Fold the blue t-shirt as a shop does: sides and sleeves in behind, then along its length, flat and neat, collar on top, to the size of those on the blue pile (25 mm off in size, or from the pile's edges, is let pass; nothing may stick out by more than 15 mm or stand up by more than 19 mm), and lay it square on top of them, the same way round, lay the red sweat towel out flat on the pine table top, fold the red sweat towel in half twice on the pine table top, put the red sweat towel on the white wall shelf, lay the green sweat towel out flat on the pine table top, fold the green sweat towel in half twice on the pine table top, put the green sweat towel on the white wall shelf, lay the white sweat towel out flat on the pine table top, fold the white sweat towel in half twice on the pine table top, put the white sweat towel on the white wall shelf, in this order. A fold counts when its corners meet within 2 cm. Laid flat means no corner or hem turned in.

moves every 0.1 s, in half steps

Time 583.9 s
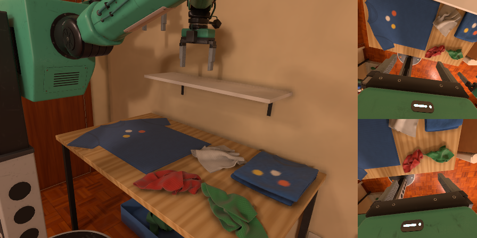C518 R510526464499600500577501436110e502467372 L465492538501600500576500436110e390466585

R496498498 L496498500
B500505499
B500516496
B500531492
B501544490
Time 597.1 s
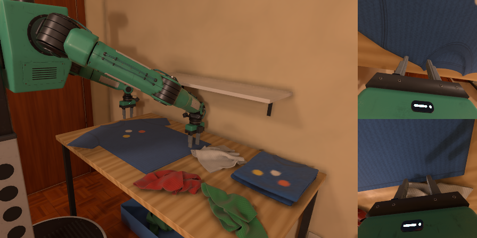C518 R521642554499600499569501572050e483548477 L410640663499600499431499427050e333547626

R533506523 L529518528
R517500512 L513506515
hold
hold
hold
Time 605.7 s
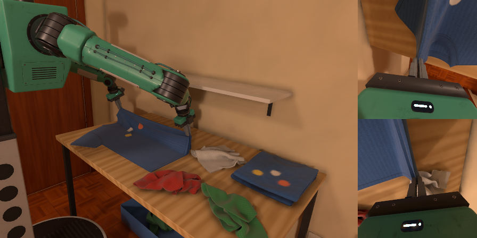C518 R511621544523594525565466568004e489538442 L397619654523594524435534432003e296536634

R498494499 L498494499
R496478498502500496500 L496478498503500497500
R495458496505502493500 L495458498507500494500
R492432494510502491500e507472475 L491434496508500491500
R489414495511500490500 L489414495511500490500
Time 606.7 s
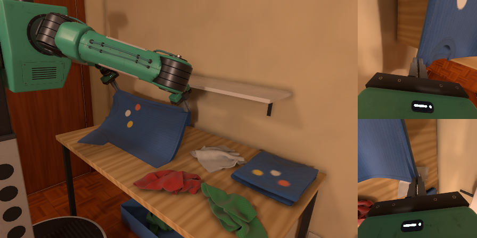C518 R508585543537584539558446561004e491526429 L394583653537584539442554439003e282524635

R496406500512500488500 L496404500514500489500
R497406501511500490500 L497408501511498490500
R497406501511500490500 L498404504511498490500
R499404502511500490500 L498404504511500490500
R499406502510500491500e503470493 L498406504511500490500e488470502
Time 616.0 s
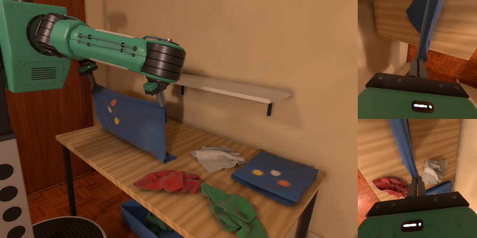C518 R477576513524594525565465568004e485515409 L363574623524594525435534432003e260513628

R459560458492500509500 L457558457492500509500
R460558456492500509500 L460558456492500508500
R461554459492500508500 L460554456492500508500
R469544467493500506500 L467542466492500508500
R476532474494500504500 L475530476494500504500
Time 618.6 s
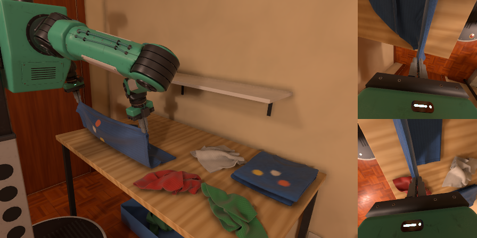C518 R459601494516597517567477570004e480519401 L346599605516597516433523430003e252517623

R463550460499500502500 L461548459499500502500
R463548460 L461548459497500501500
R463548460497500501500 L462548462
R463548460 L462548462499500502500
R464548462504500495500e495512498 L464548462505500498500
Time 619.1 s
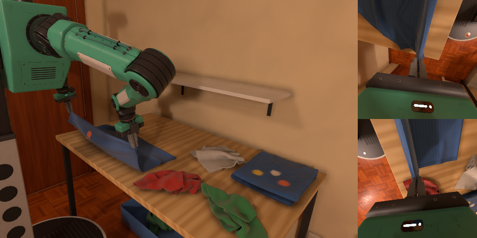C518 R449615484515598516568478570004e478522399 L335613595515598516433522429003e250521621

R466548463508500491500 L464548462510500491500
R466550463512498488500 L464548462515500487500
R464550462515498485500 L464548462515500485500
R466548463515500485500 L466548463515500485500
R470546465515500485500 L467546466515500485500
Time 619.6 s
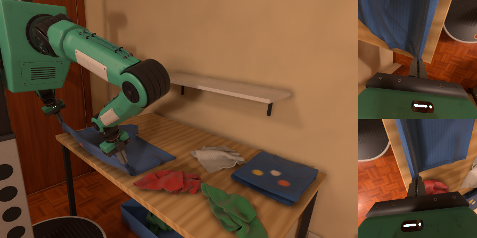C518 R440629474526593527564463567004e475529397 L326627585526593527436538433003e248528617

R469546467515500485500 L467546466515500485500
R471544468518500484500 L469544467517500486500
R472540468519498482500 L472538470518502484500e506544485
R475536472520498480500 L474534474520502480500
R475532476520500480500 L475530476522500479500
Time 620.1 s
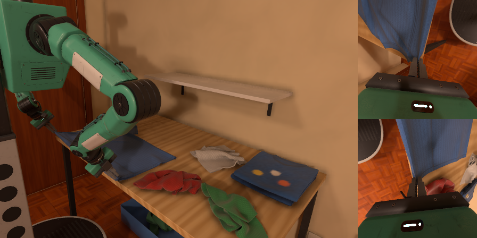C518 R433640466539582541556443559004e469540396 L319638577540582541443557441003e248540612

R479526478521500481500 L478528475521500481500
R484518482519500482500 L484520482518500484500
R488512488513500486500 L489512486512500488500
R493506495 L494506493507500494500
hold
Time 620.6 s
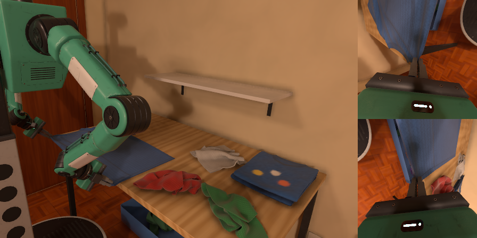C518 R429645462550570552548428550004e463549395 L315643573550570552452572450003e249549607

hold
L498498499
hold
hold
hold
R499500497502500501526 L500500500500500500527
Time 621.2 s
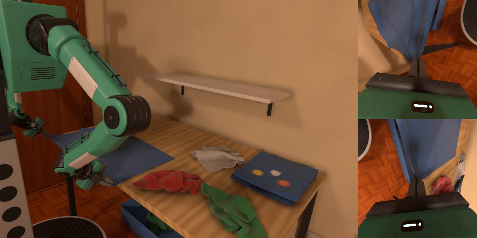C518 R429645462550570552548429551004e464549395 L315643573549570552452572450003e248549607

hold
L498498499
L498498499
hold
hold
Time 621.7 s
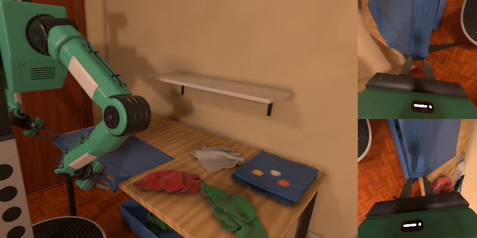C518 R429645462549570552548428550030e464549395 L315643573549570552452572450030e248549607

hold
hold
R499500502 L500500500
hold
R500498500 L500500500
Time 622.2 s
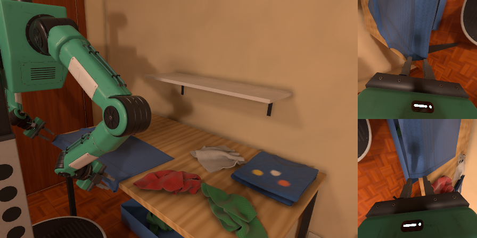C518 R429645462549570552548428550030e463549395 L315644573549570552452572450030e248549607

hold
hold
R490500489 L490500489
R479502478 L479500478
R474502474e494508499 L474500474
R476502474 L476502474
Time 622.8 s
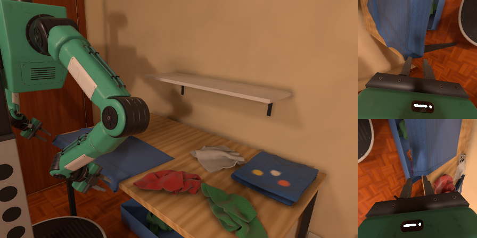C518 R425646459549570552549428550030e462550395 L311644569549570552452572450030e248550606

R487500485 L487500485
L494500493
hold
hold
R499476502497500503514 L501476503497500503514
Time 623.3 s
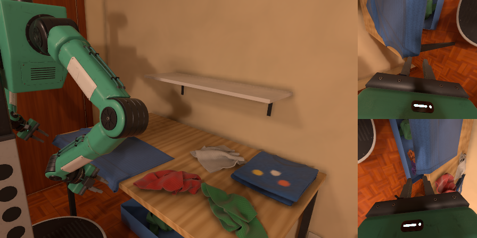C518 R424646457549570552548428550030e462550395 L310644567549570552452572450030e247551605

R503452503491500507500 L505450504492500508500
R508430508486500511500 L507432509488500512500
R512422512485500515500 L511424514483500514500
R516442518485500515500 L520440520482500516500
R522470525485500515500 L527468523485500515500
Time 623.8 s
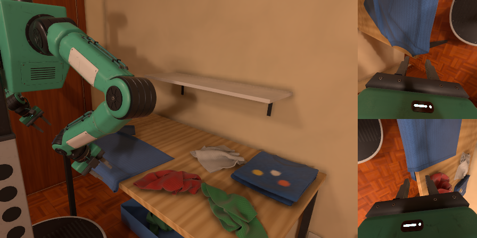C518 R426630460541581543556441558044e468535391 L312628570541581542444559442044e243535610

R530488531485500513500 L537484529485500513500e512474523
R536492538486500511500 L548488536485500513500
R542494544488500512500 L560490542485500513500
R546494549487500514500 L568492545485500513500
R549494552485502513500e524490526 L575492548485500513500
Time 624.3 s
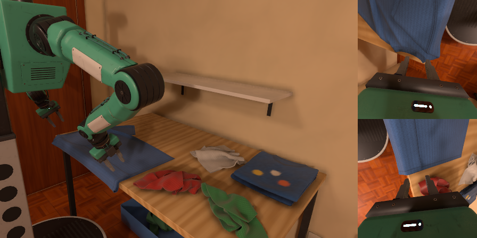C518 R437628471530590532562456565044e472529394 L327625581529591531437542435044e248531616

R552496555486502511500 L582494551485498513500
R554496556488500512500 L585496555487498514500
R552498555487500514500 L586496553487500514500e568514539
R550498555487500514500 L585496550485500513500
R550496555488500512500 L585496550485500513500
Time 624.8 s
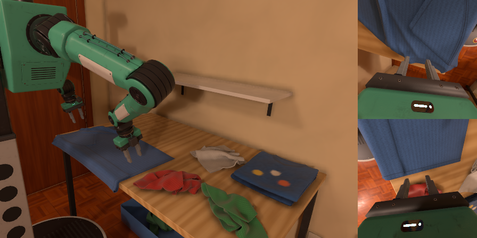C518 R452627486518596520566473570044e478529403 L351624595517597518433525430044e265535625

R546496550488502512500 L580498546485500513500
R544498545489502510500 L577498544486500511500
R542500544490500509500 L577500543490500509500
R542502544492500508500e519508546 L578504541495500507500
R539506541493500506500 L579508539496500505500
